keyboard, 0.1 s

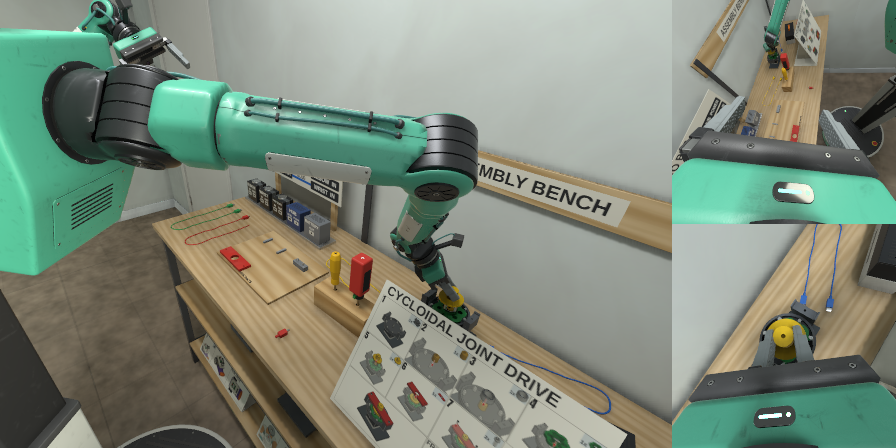R 326 581 680, 64 76 -8, -12 0 -99, 26. L -437 118 962, 74 57 -37, -63 37 -68, 110. Base. Camera 721, 2 50 87, 100 -4 0

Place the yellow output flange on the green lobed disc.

R> f1 e1 x10
